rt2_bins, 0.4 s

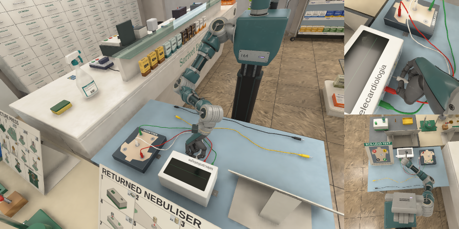R 589 -64 33, 38 40 -84, 2 -91 -42, 0, tips 18 37 106, 20 57 108, 7 45 62, -10 43 56, -22 42 51. Base. Camera 965 116 669, -61 -45 -66, -51 85 -12

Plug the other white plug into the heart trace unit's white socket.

0 131 128 127 128 128 128 255 128 128 128 128 128 128 128 128 128 128 128 128 128 128 128 128 128 128
